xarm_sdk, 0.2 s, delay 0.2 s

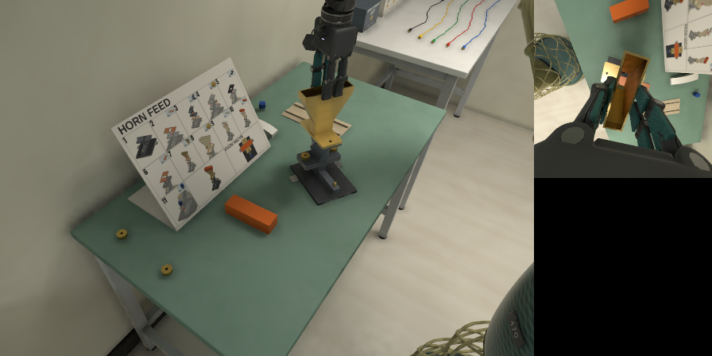R 582 -421 327, 0 0 -100, 56 -83 0, 35. Base. Camera 597 354 781, 11 -70 -70, -99 -17 1
arm.set_servo_cartesian([581.6, -421.3, 327.0, 179.9, 0.4, 34.3])
arm.set_gripper_position(265)
base.move(0.0, 0.0, 0.0)

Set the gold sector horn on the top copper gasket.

arm.set_servo_cartesian([574.7, -473.3, 320.0, 180.0, 0.1, 34.3])
arm.set_gripper_position(179)
